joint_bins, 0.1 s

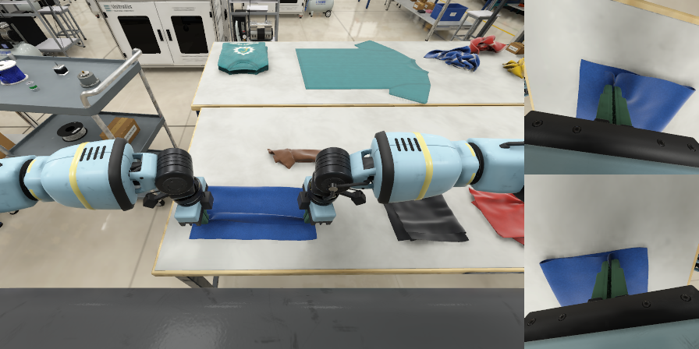R joints 104 35 -108 111 -103 69 165, 415 -129 840, 0 6 -100, -100 -7 0, 2. L joints 97 42 -99 114 74 -75 -16, 413 162 839, -1 -5 -100, 100 0 -1, 2. Torso joints 454. Base. Head 0 52. Camera 160 0 1362, 62 0 -79, 0 -100 0

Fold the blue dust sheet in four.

127 129 128 128 128 127 127 41 127 128 128 130 125 129 130 37 128 128 128 128 128 128
